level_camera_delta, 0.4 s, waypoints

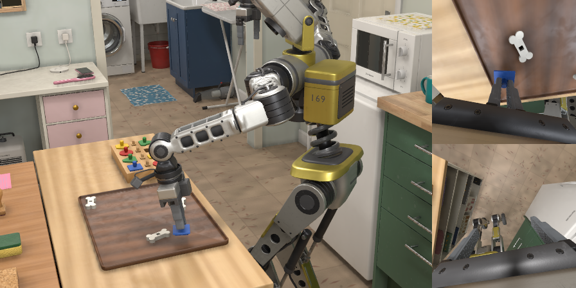R 111 453 2270, 0 100 0, 54 0 84, 110. L -112 736 1354, 17 99 -3, 14 1 99, 12. Base. Camera 800, -1 36 93, 100 3 0

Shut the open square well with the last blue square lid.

R500500500 L461484656500492500488
